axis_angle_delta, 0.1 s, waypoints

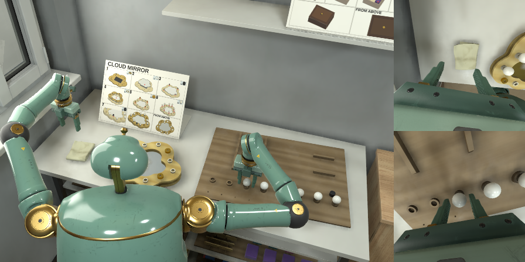R 405 -455 40, 0 0 -100, -39 -92 0, 46. L 674 269 141, 0 -1 -100, -46 -89 0, 70. Base. Camera -585 -162 1163, 76 -7 -65, -7 -100 2

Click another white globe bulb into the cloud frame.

right position: 0.3 -0.3 0.0; rotation: -0.21 0.05 -0.98 0.9; gripper: 3.0
left position: 0.0 0.1 0.0; rotation: -0.23 0.45 -0.86 0.2
base: 0.0 0.1 0.0
